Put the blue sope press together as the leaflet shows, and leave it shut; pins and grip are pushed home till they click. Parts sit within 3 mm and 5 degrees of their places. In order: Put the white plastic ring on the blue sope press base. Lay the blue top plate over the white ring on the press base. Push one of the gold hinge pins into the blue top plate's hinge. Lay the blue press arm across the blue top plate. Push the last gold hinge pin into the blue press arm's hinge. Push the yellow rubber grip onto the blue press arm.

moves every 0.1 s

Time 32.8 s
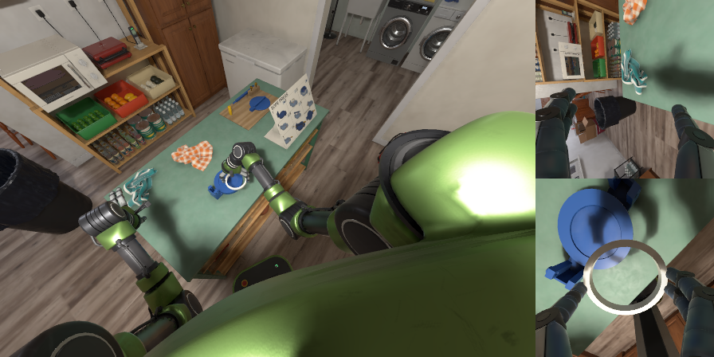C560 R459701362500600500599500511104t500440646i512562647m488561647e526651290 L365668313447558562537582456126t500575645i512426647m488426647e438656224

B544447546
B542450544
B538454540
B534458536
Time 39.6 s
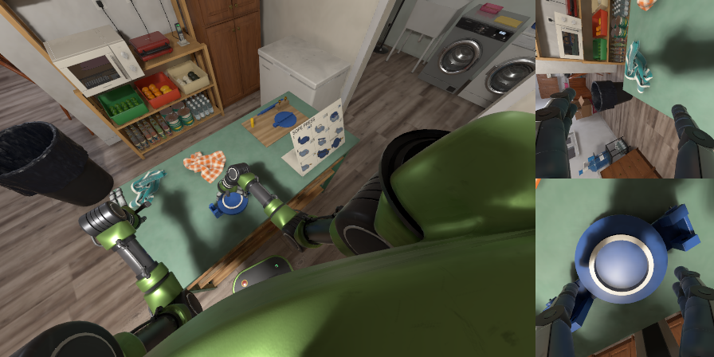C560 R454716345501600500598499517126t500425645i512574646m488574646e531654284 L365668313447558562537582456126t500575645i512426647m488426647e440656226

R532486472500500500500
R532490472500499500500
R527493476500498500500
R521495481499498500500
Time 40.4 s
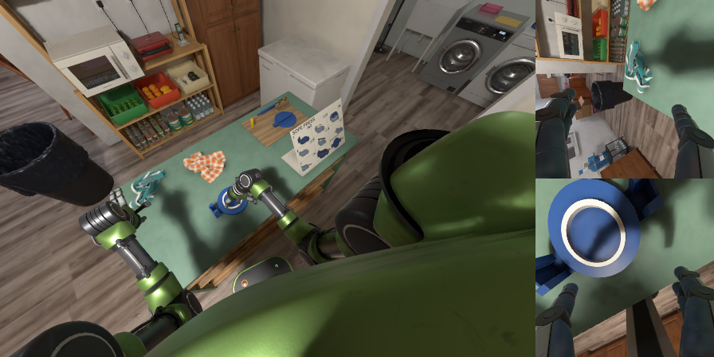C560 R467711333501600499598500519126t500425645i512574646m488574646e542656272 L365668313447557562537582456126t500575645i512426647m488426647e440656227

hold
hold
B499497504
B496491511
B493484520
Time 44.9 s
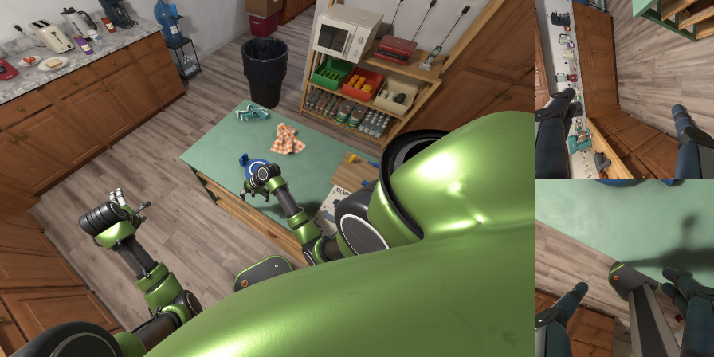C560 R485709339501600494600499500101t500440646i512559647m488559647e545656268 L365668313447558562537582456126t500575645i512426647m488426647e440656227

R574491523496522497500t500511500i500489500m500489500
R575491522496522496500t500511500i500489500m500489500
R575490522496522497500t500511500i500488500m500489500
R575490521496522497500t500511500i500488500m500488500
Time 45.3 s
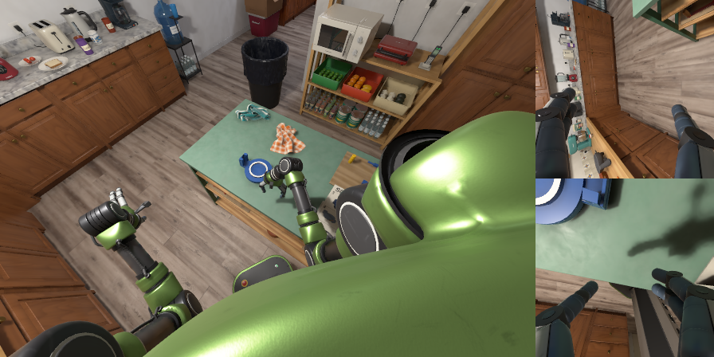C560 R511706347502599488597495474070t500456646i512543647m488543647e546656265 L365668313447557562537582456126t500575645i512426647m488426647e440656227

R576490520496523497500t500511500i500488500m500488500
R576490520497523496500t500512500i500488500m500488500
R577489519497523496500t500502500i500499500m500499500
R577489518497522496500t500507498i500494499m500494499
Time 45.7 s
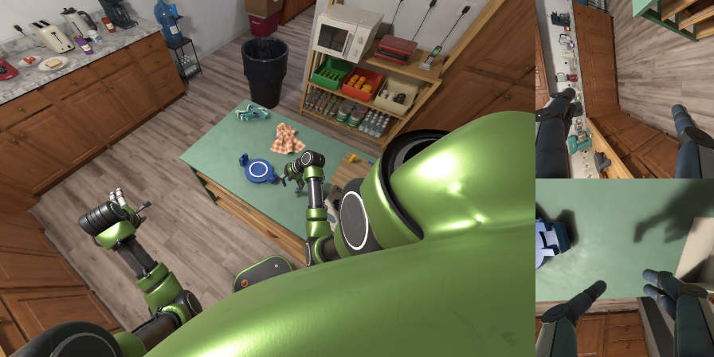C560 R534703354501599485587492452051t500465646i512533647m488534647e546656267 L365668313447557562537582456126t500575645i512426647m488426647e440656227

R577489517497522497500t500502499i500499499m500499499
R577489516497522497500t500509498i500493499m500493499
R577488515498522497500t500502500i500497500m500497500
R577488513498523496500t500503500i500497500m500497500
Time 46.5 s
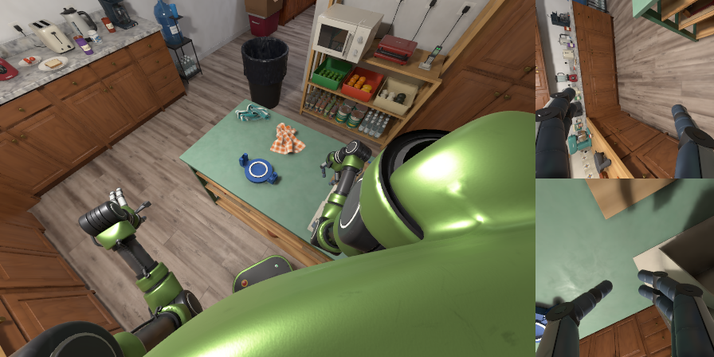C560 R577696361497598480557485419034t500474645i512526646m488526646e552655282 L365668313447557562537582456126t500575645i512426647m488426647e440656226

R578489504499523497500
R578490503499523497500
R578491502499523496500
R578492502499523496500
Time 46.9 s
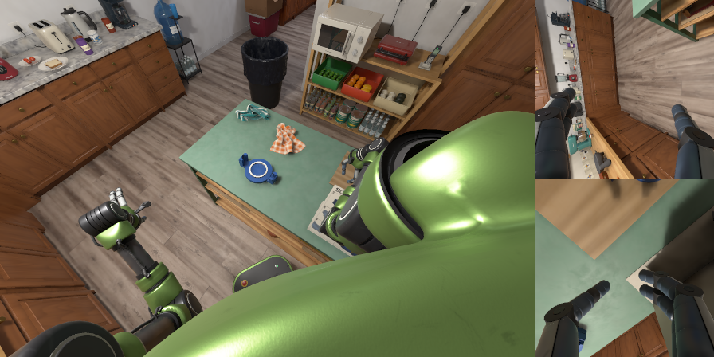C560 R604693363494598480532482407039t500471645i512527647m488528647e561652289 L365668313447557562537582456126t500575645i512426647m488426647e440656226

R578494501500524496500
R578497500500525496500
R578501499501525496500
R576506498501526496500
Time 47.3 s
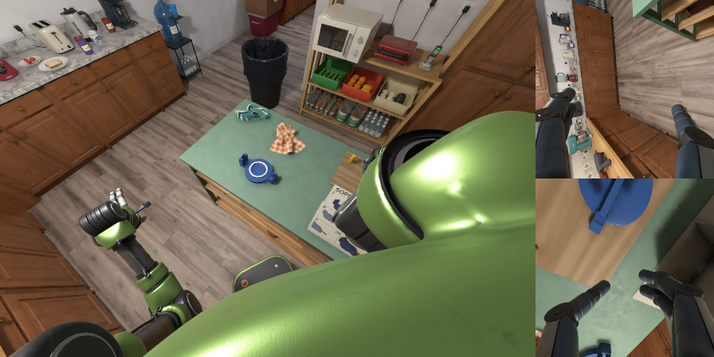C560 R628693364492598481506482402039t500471645i512527647m488528647e572648295 L365668313447557562537582456126t500575645i512426647m488426647e439656226

R573511497501526496500
R569516496502526495500
R563521495503526495500
R556525494504526494500
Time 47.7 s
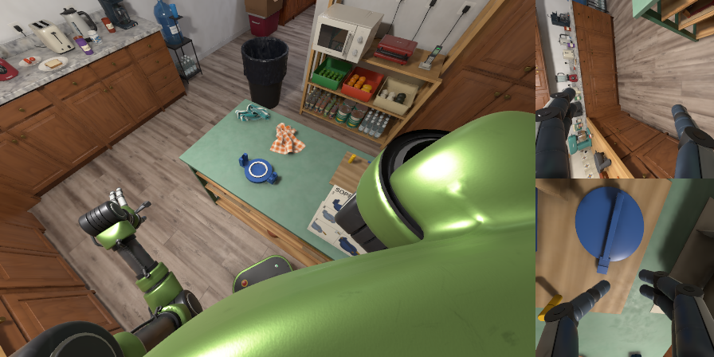C560 R647697363491598484482483403039t500471645i512527647m488528647e583642299 L365668313447557562537582456126t500575645i512426647m488426647e439656226

R547528493504526494500
R539530493505525493500
R529530494505522493500
R519529495505519494500
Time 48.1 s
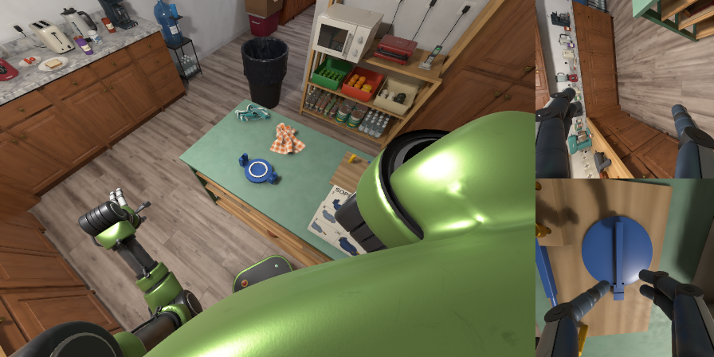C560 R661706362493599490456488411039t500471645i512527647m488528647e588640299 L365668313447557562537582456126t500575645i512426647m488426647e439656226

R511527496504513495500
R504525497503508497500
R501518498
hold
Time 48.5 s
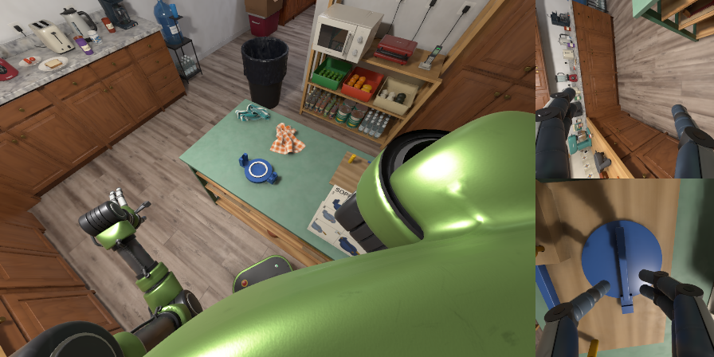C560 R664715361496600494445493417039t500471645i512527647m488528647e588640299 L365668313447557562537582456126t500575645i512426647m488426647e439656226

hold
hold
R499500499
hold
R499501499
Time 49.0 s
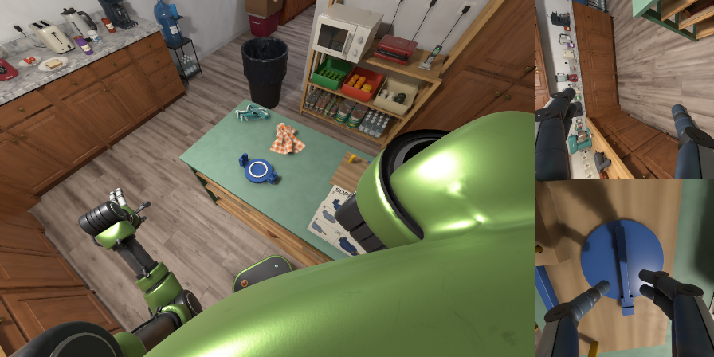C560 R664715361496600495445494417039t500471645i512527647m488528647e588640299 L365668313447557562537582456126t500575645i512426647m488426647e439656226

R498506498
R496514498
R495520498
R496523498
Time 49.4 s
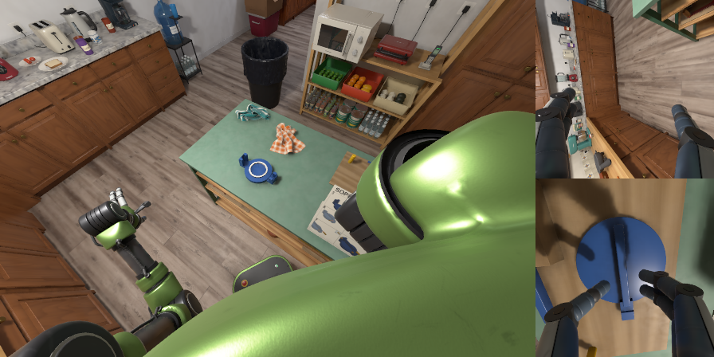C560 R663719361496600495445493417039t500471645i512527647m488528647e588639299 L365668313447557562537582456126t500575645i512426647m488426647e439656226

R498522498500500500500
R499520499
R500517499
R499513498
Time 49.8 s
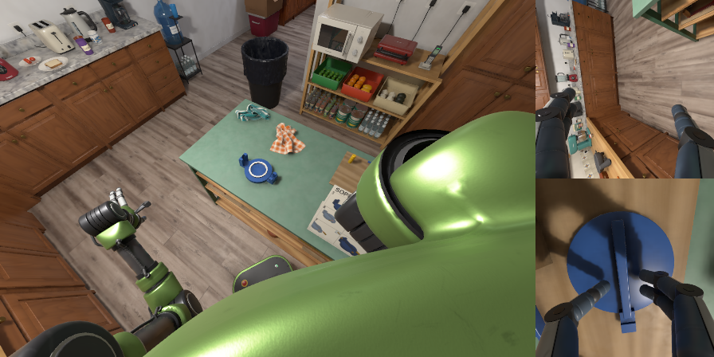C560 R662726361496600494445493417039t500471645i512527647m488528647e590637301 L365668313447557562537582456126t500575645i512426647m488426647e439656226

R499508498
hold
hold
hold
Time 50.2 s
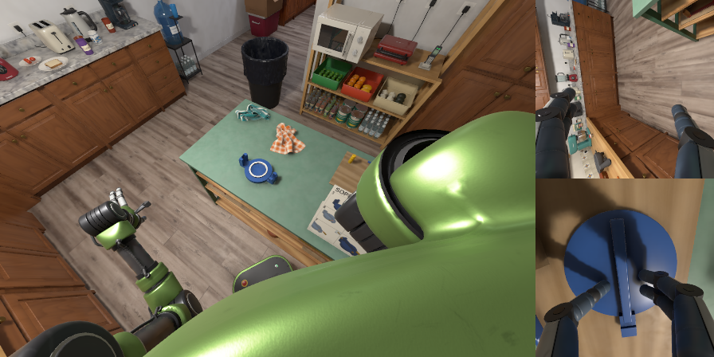C560 R663728361497600495445494417039t500471645i512527647m488528647e591637302 L365668313447557562537582456126t500575645i512426647m488426647e439656227

hold
R499502498
R499502498499501501500
Rt500499501
R499502498t500498501
hold
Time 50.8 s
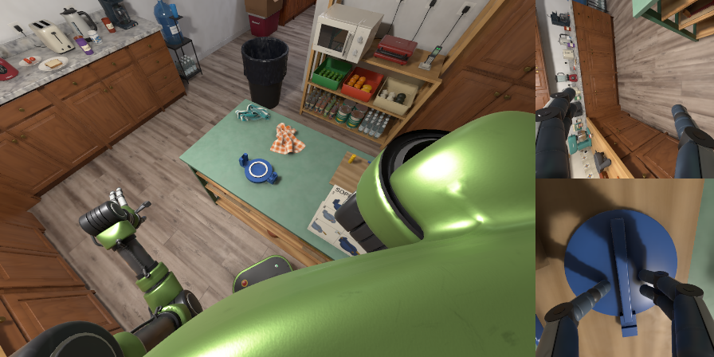C560 R663728361496600495445493417038t500472645i512527647m488528647e592636302 L365668313447557562537582456126t500575645i512426647m488426647e440656227

hold
hold
Rt500503501i500496500m500496500
Rt500504500i500495500m500495500
Rt500505500i500495500m500495500
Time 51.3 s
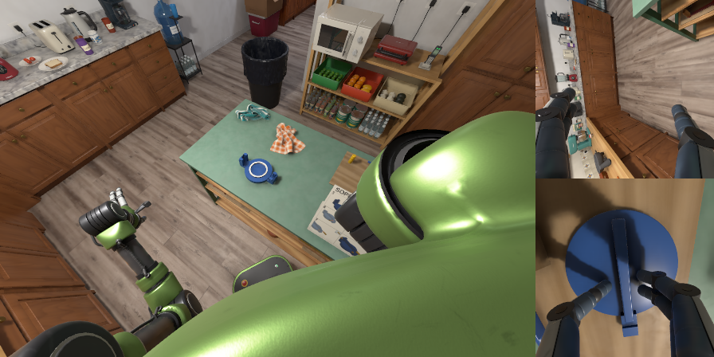C560 R663728361496600495444494417033t500474646i512524647m488524647e592636302 L365668313447557562537582456126t500575645i512426647m488426647e440656227

Rt500505500i500495500m500495500
Rt500505500i500495500m500495500
Rt500505500i500495500m500495500
Rt500505500i500495500m500495500
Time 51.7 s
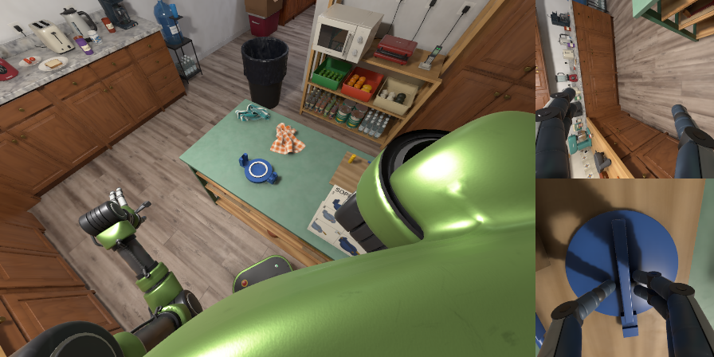C560 R663728361496600495444493417022t500479645i512518647m488518647e592636302 L365668313447557562537582456126t500575645i512426647m488426647e439656227

Rt500504500i500495500m500495500
Rt500504500i500495500m500495500
Rt500504500i500495500m500495500
Rt500504500i500495500m500495500
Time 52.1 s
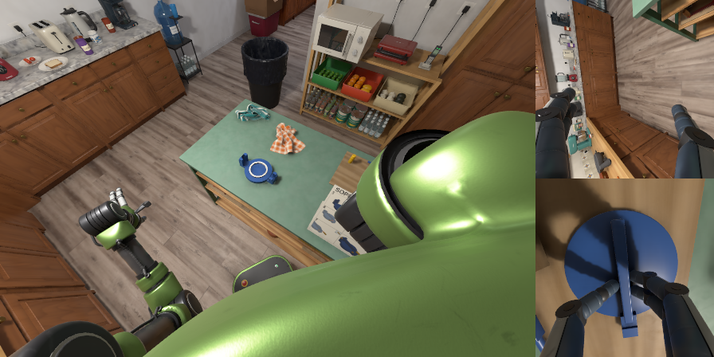C560 R663728361496600494444493417013t500483645i512514647m488514647e592636302 L365668313447557562537582456126t500575645i512426647m488426647e439656227

Rt500504501i500500499m500500499
Rt500499500i500498499m500498499
Rt500510495i500490496m500490496
Rt500520489i500481492m500481492
Rt500527485i500476489m500476489
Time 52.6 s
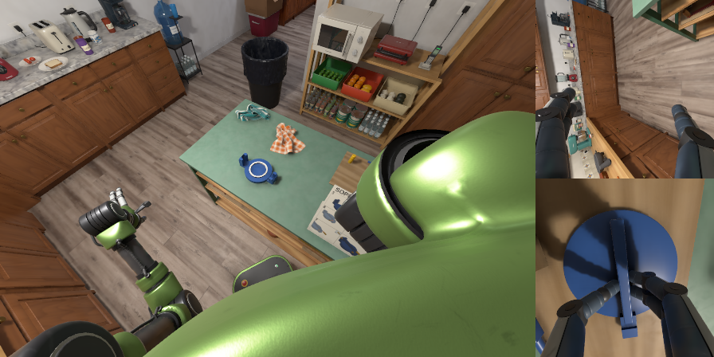C560 R663728361496600494444493417008t500486644i512512646m488512646e592636302 L365668313447557562537582456126t500575645i512426647m488426647e439656227

hold
Rt500525486i500478489m500478489
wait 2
R499496498
R499491498
R499483498
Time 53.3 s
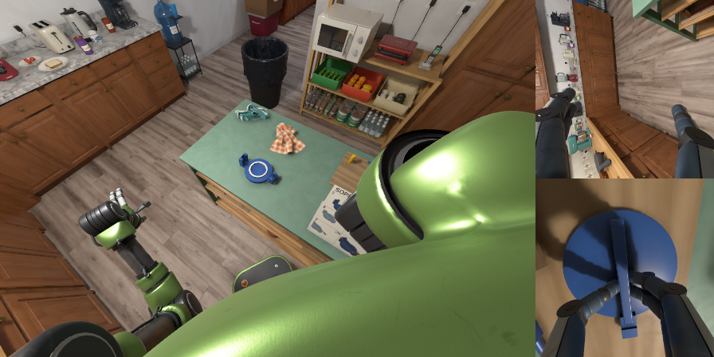C560 R662728361496600494445492417007t500487644i512511646m488511646e591636302 L365668313447557562537582456126t500575645i512426647m488426647e439656226

R499476499500499500500
R500470501500496499500
R498470503500492500500
R495468507499486501500
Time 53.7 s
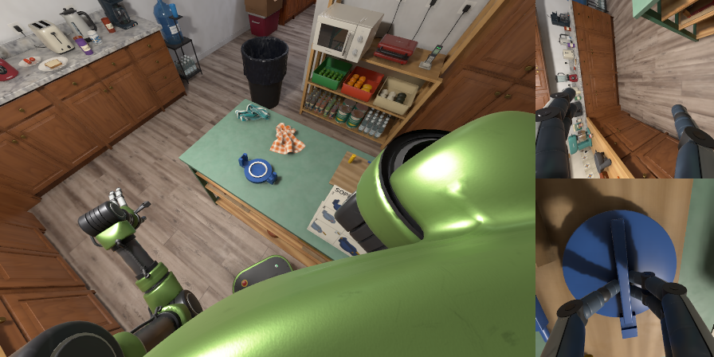C560 R661722360496600493447492415007t500487644i512511646m488511646e588639299 L364668313447557562537582456126t500575645i512426647m488426647e439656226

R492467512499481502500
R487466517499476502500
R481466521500472502500
R473467525500470502500
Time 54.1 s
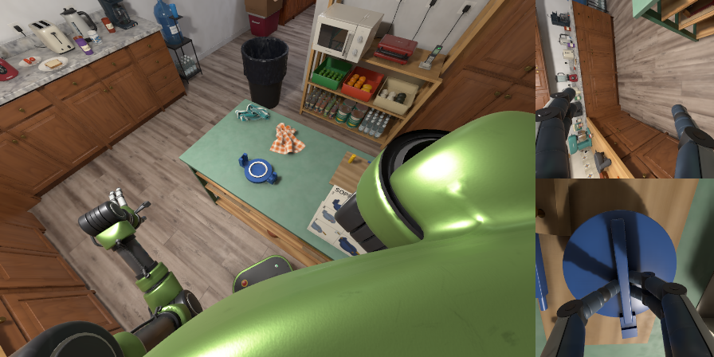C560 R658714365496599491467490406007t500487644i512511646m488511646e588638301 L364668313447557562537582456126t500575645i512426647m488426647e439656226

R465467528501468501500
R458469529501467501500
R452471529501467501500
R446473528501467501500
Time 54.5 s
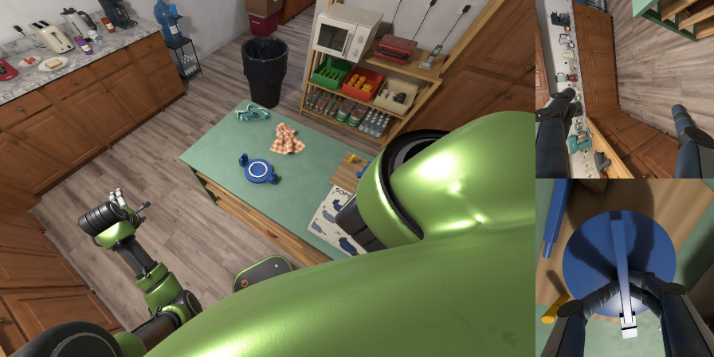C560 R647705374498600490501490400007t500487644i512511646m488511646e585639303 L364668313447557562537582456126t500575645i512426647m488426647e439656226

R441475528502467500500
R437477527502467500500
R435478526502467500500
R434479524501468501500
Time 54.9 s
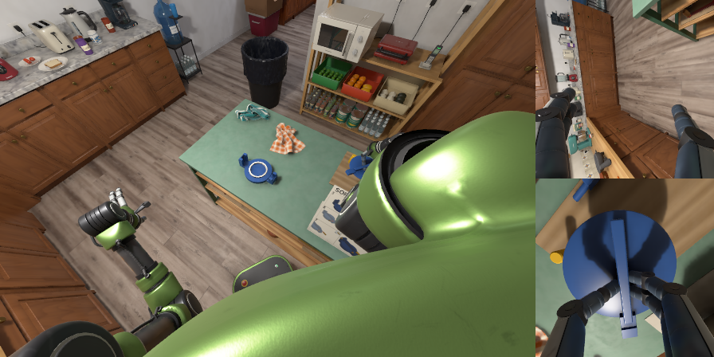C560 R631700382501600491531491405007t500487644i512511646m488511646e578641305 L364668313447557562537582456126t500575645i512426647m488426647e439656226

R434482521501470501500
R436484519500472501500
R440486516500474501500
R444488514500476501500
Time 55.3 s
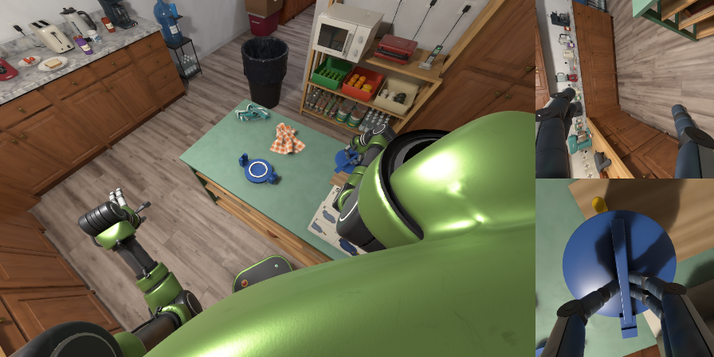C560 R612696389504600493560492420007t500487644i512511646m488511646e571643307 L365668313447557562537582456126t500575645i512426647m488426647e439656226

R447490511500478501500
R451491509500481501500
R455492507501482500500
R460493506501485500500
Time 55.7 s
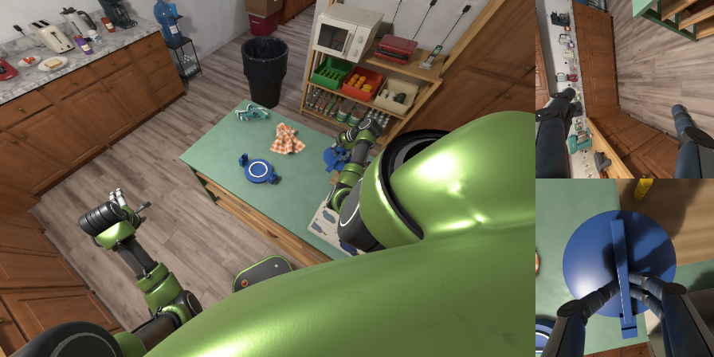C560 R596694393505600494577492436007t500487644i512511646m488511646e566643309 L365668313447557562537582456126t500575645i512426647m488426647e439656226

R464494504501486500500
R469494503500488501500
R473494502500490501500
R477495501500492501500
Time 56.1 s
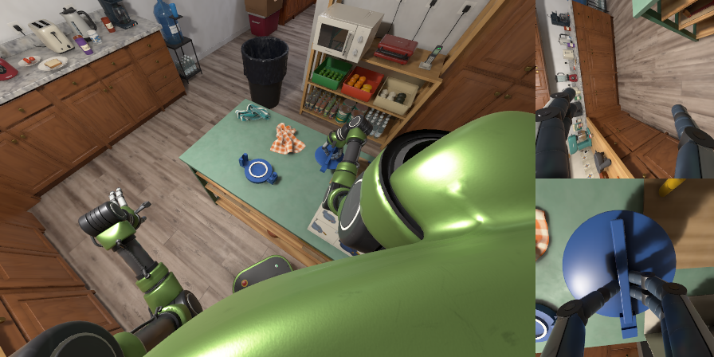C560 R585693395505600495586493450007t500487644i512511646m488511646e563644309 L365668313447557562537582456126t500575645i512426647m488426647e440656226

R481495501500493500500
R487495500
R492495499
hold
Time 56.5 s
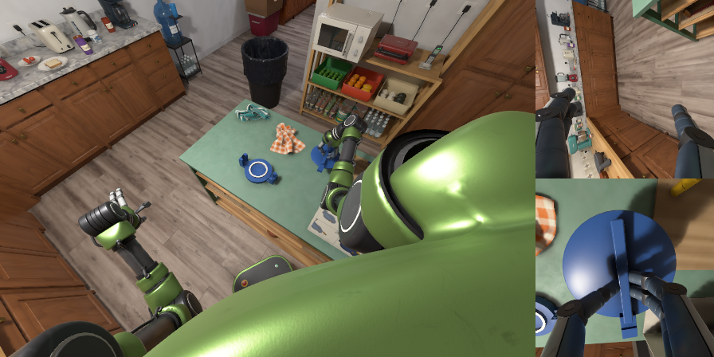C560 R580693396506600495589493455007t500487644i512511646m488511646e562644310 L365668313447557562537582456126t500575645i512426647m488426647e440656226

hold
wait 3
R499495498
R498494497501500500500
hold
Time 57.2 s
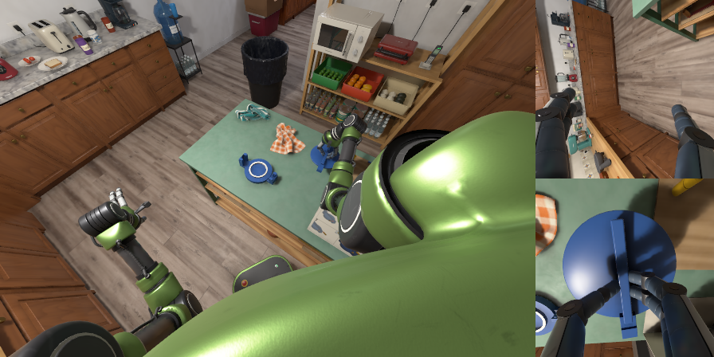C560 R579693396506600495589493455007t500487644i512511646m488511646e561644310 L365668313447558562537582456126t500575645i512426647m488426647e440656225

hold
R498495498
hold
hold
R493495499500498500500
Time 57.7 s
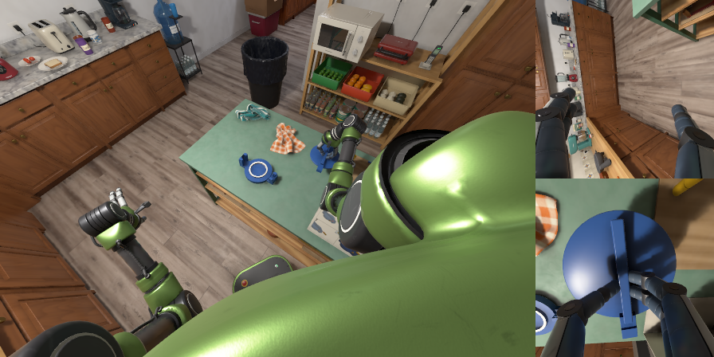C560 R579693396506600496589493455007t500487644i512511646m488511646e561644309 L365668313447557562537582456126t500575645i512426647m488426647e439656226

R487495499500495500500
R477496500500491500500
R469496501501488500500
R459497501501485500500
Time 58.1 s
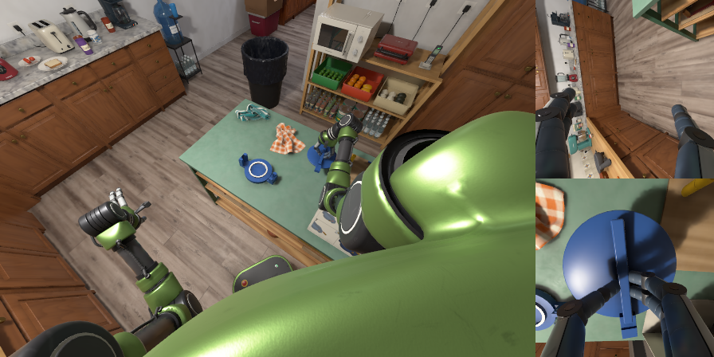C560 R574693396506600496592493461007t500487644i512511646m488511646e559645310 L365668313447557562537582456126t500575645i512426647m488426647e439656226

R451497501501482500500
R441498501501479501500
R434499501501476501500
R429501499501474501500
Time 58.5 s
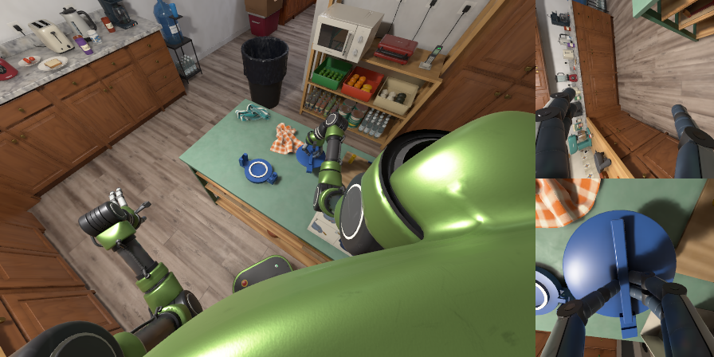C560 R558694397506600498598494481007t500487644i512511646m488511646e554645310 L365668313447557562537582456126t500575645i512426647m488426647e440656226

R426502498500473500500
R425503497500472500500
R424503496500471501500
R425504495500471501500
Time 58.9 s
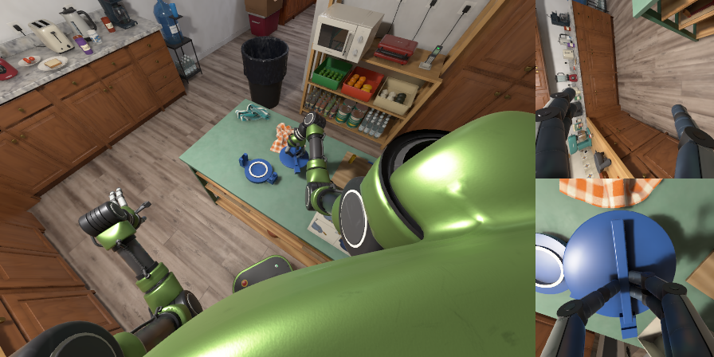C560 R535696397507600500599493511007t500487644i512511646m488511646e547644312 L365668313447558562537582456126t500575645i512426647m488426647e440656225

R425505494501470501500
R427506494501470501500
R430507493501470501500
R436507493500471501500
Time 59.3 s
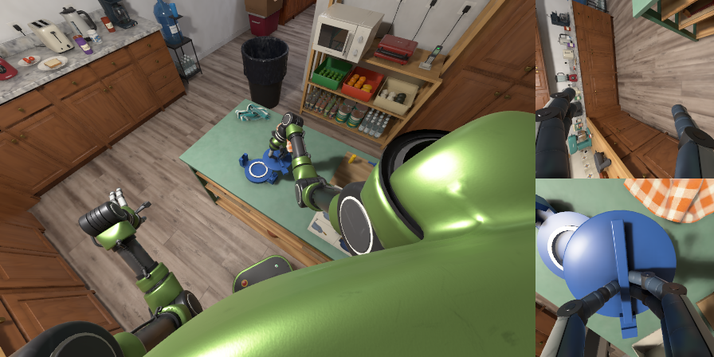C560 R513700396506600502591494541007t500487644i512511646m488511646e538642316 L365668313447558562537582456126t500575645i512426647m488426647e440656225

R442507493500472501500t500524487i500477488
R451507493500473501500
R460506494500475501500
R469506494500477500500
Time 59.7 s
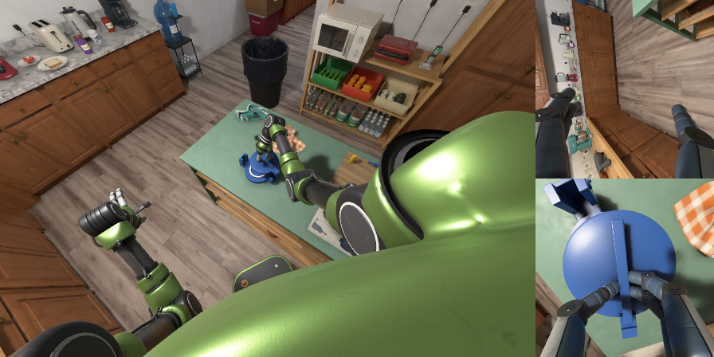C560 R498703395505600504577494563007t500487644i512511646m488511646e531638320 L365668313447558562537582456126t500575645i512426647m488426647e440656225

R476506495500480500500
R483506496500482500500
R488507497500485501500
R493509498
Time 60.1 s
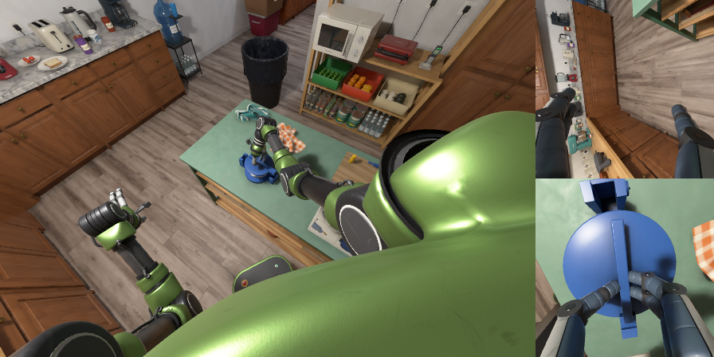C560 R490707394504600504560494580007t500487644i512511646m488511646e526634324 L365668313447558562537582456126t500575645i512426647m488426647e440656225

R497513498
R499513498500498500500
R501512498
hold
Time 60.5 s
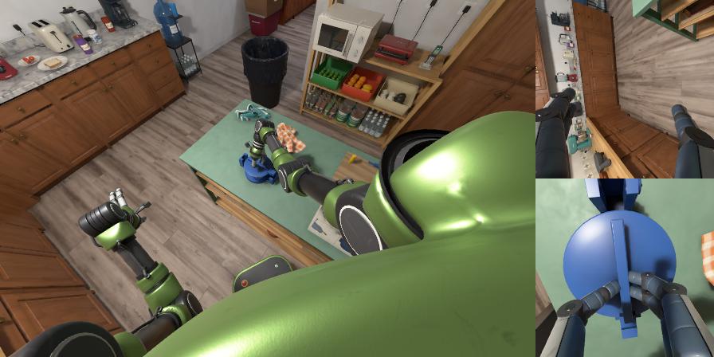C560 R489711394503600504556495582007t500487644i512511646m488511646e525632326 L365668313447558562537582456126t500575645i512426647m488426647e440656225

hold
R500497499501500500500
hold
hold
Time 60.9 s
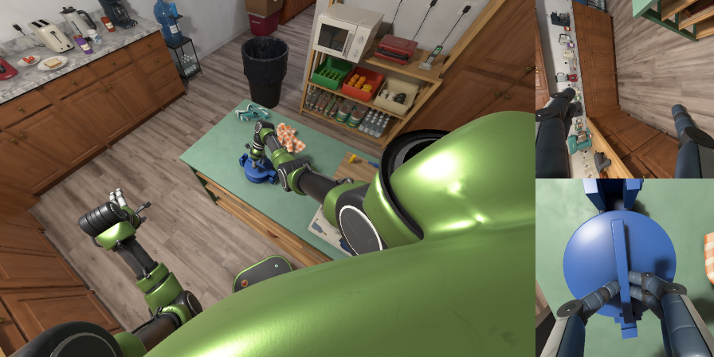C560 R489713394503600505556494582007t500487644i512511646m488511646e525631327 L365668313447558562537582456126t500575645i512426647m488426647e440656225

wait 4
R501495499
hold
hold
R501497498501500500500
R500499498502500500500
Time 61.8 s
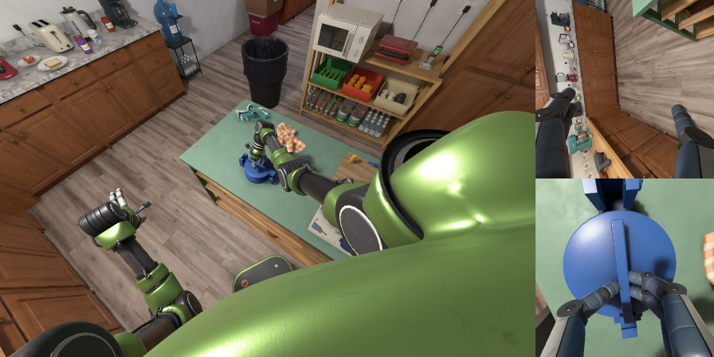C560 R489713394503600505556494582007t500487644i512511646m488511646e525631327 L365668313447558562537582456126t500575645i512426647m488426647e440656225

R500500498503500500500
R499500498503500500500
R500501498
R500502498
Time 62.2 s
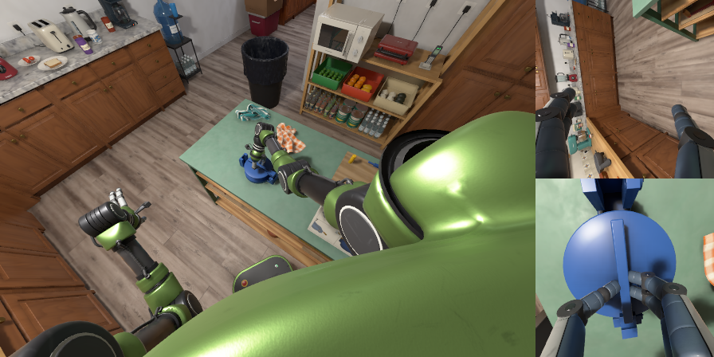C560 R489715394504600508556492582007t500487644i512511646m488511646e525633325 L365668313447558562537582456126t500575645i512426647m488426647e440656225

R500502498
R500502498
hold
hold
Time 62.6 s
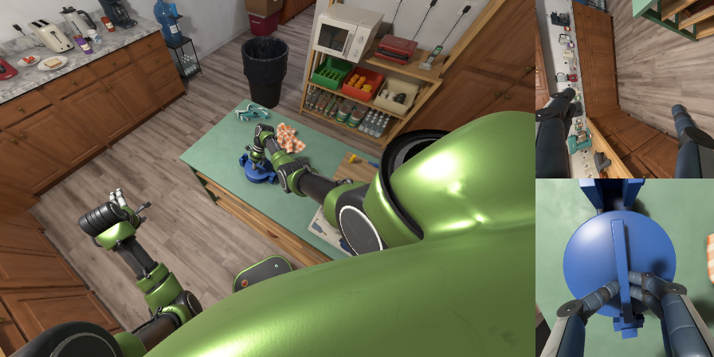C560 R489717394504600508556492582007t500487644i512511646m488511646e525632326 L365668313447558562537582456126t500575645i512426647m488426647e440656225

hold
hold
R500496498501500500500
R500499499
R500501499
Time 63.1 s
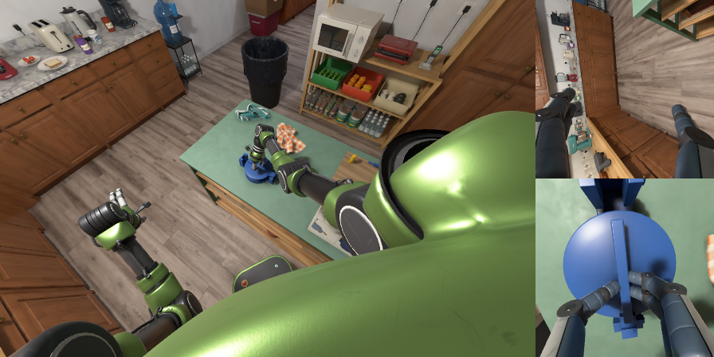C560 R489717394504600508556491582007t500487644i512511646m488511646e525632326 L365668313447558562537582456126t500575645i512426647m488426647e440656225

R500503499
R500502499
R501502498
R501500498
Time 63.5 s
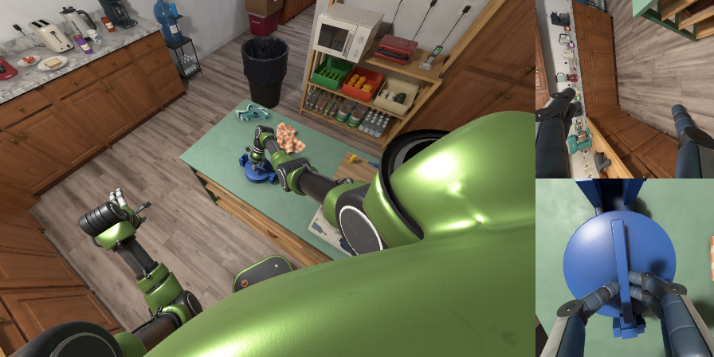C560 R489719394504600508556491582007t500487644i512511646m488511646e524631327 L365668313447558562537582456126t500575645i512426647m488426647e440656225

R501500497
R501500498
R501500498
R500500498
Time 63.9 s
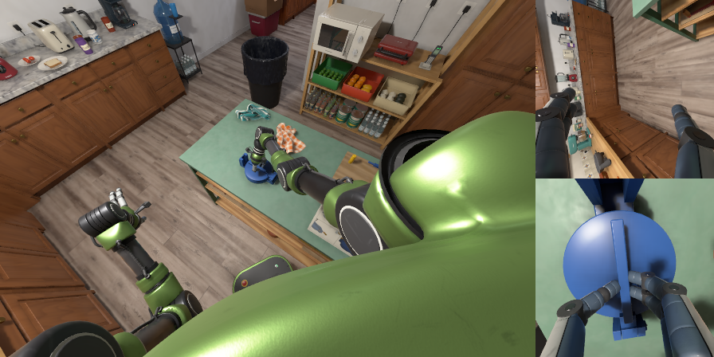C560 R489721394504600509556491582007t500487644i512511646m488511646e524631327 L365668313447558562537582456126t500575645i512426647m488426647e440656225

hold
hold
hold
hold
R500496498
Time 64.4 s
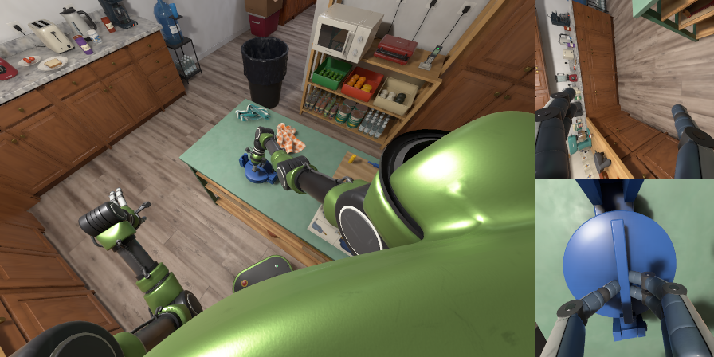C560 R489721394504600509556491582007t500487644i512511646m488511646e524630328 L365668313447557562537582456126t500575645i512426647m488426647e440656226

hold
hold
hold
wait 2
R500499499t500515494i500485494m500486494
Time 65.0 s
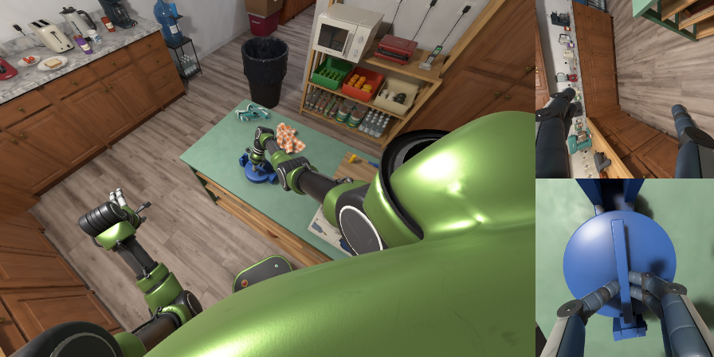C560 R489721394504600509556491582007t500487644i512511646m488511646e524631327 L365668313447558562537582456126t500575645i512426647m488426647e440656225

R500498499t500503499i500497499m500497499
Rt500499500i500501500m500501500
R501497499t500498500i500502500m500502500
Rt500497500i500503500m500503500
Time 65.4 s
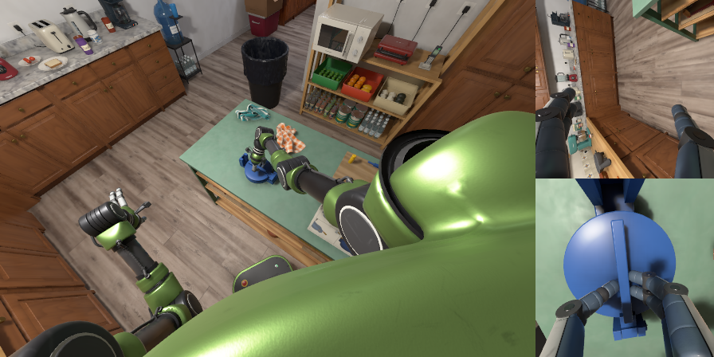C560 R489721394504600509556491582011t500485644i512513647m488513647e524630328 L365668313447557562537582456126t500575645i512426647m488426647e440656226

R501495499t500494500i500508500m500508500
R501485498t500488501i500512500m500511500
R502473498502500501500t500491501m500510500
R507466495507499502500
